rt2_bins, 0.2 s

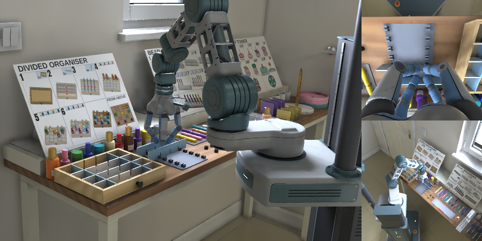R 366 -286 69, 0 0 -100, 100 -2 0, 17, tips 0 -18 157, 18 0 158, 0 18 157, -19 0 158. Base. Camera 512 1222 589, -13 -95 -29, -99 12 5

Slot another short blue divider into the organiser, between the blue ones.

0 128 128 128 128 128 128 229 128 128 128 128 128 128 128 128 128 128 128 128 128 128 128
